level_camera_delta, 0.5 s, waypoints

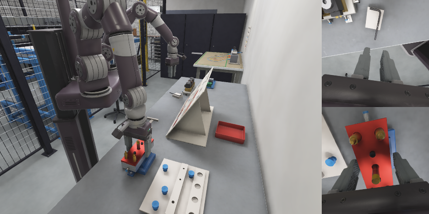R -83 436 476, 0 100 0, -92 0 38, 70. L 80 341 1146, 0 100 0, -68 0 -73, 24. Base. Camera 1353, 0 47 89, 100 0 0

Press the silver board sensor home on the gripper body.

R500473500500500500500 L500500500 B500500500
